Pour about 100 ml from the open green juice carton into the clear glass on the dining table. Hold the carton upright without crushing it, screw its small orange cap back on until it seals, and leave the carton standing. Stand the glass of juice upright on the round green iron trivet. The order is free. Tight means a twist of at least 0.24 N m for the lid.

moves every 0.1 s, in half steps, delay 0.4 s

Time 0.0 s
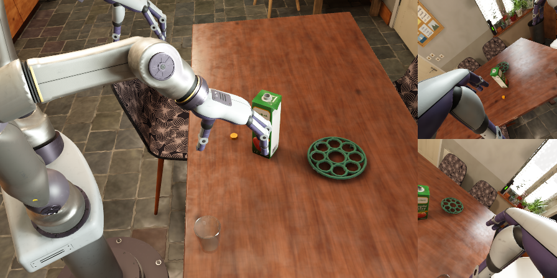C544 R501641391499600501600500506105t516488636i528615637m506616638r482616634 L443626479500600500400500493105t517512636i528385637m505384638r482384634

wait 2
Rr501490502
Rr504459498
Rr506431479
Rr505433459
Rr503461465
Rr501484475
Rr500495488
Rr500497492
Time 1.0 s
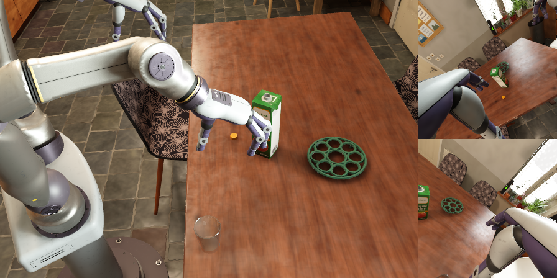C544 R501641391499600501600501506105t516488636i528615637m505616638r486573631 L443626479500600500400500494105t517512636i528385637m506384638r482384634

R498514495500500496500 L508508503494498498500
R491536488498498489500 L518524504488496498500
R487560478498498482500 L529538508480494497500
R484580469501498481500 L536546511474492495500
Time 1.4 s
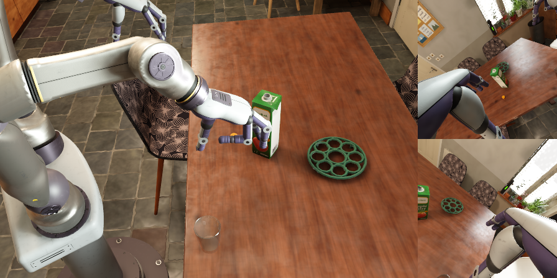C544 R501641391499600501600501506105t517488636i528615637m506616638r489532592 L443626479500600500400500494105t517512636i528385637m505384638r482384634

R481594465506498483500 L541554515469490493500
R482596461513500488500 L542558513467488490500
R484578469515500493500 L534548511475488493500
R488548481511500498500 L521530506484492496500
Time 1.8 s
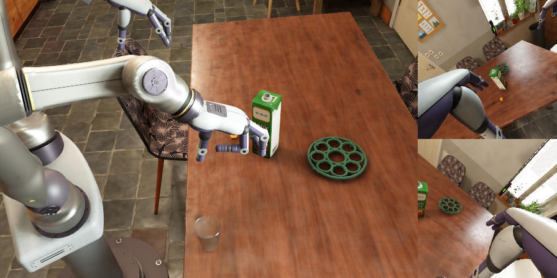C544 R500648388507600500600493507105t517488636i528615637m505616638r489531588 L447630480501600491400501491105t517512636i528385637m505384638r482384634

R495526490508500501500 L512518502490494498500
R498522489508500501500 L509514503492496497500
R499522487508500501500 L509514503494496498500
R497520484506502502500 L509512503494496498500
